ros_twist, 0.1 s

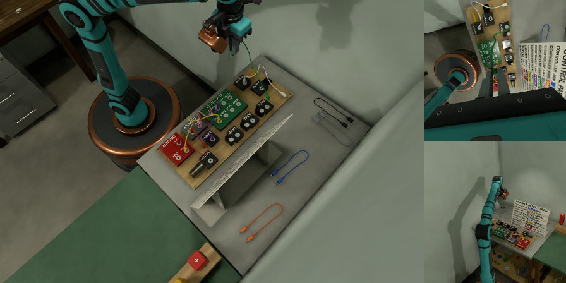R 548 383 387, 1 4 -100, 98 20 2, 11. Camera 1059 23 1019, -39 18 -90, 55 84 -7

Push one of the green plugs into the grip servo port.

twist: {linear: {x: -0.038, y: -0.028, z: -0.016}, angular: {x: 0.00, y: 0.00, z: 0.00}}
gripper: {position: 0.000}
